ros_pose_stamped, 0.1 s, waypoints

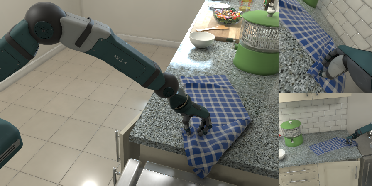R 387 -601 927, 1 -2 -100, 46 -89 2, 22, tips 15 28 125, 21 66 126, 4 65 125. Camera -310 -640 1523, 79 27 -55, 33 -94 1
pose: {position: {x: 0.3873, y: -0.6007, z: 0.9272}, orientation: {x: 0.972, y: 0.236, z: 0.003, w: 0.011}}
gripper: {position: 0.0222}
thumb: {thumb_x: 0.0149, thumb_y: 0.0283, thumb_z: 0.1247}
index: {index_x: 0.0208, index_y: 0.0658, index_z: 0.1256}
middle: {middle_x: 0.0041, middle_y: 0.0651, middle_z: 0.1254}

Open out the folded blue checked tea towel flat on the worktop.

pose: {position: {x: 0.3872, y: -0.6003, z: 0.9232}, orientation: {x: 0.972, y: 0.236, z: 0.002, w: 0.010}}
gripper: {position: 0.0158}
thumb: {thumb_x: 0.0149, thumb_y: 0.0312, thumb_z: 0.1247}
index: {index_x: 0.0208, index_y: 0.0617, index_z: 0.1255}
middle: {middle_x: 0.0041, middle_y: 0.0616, middle_z: 0.1253}
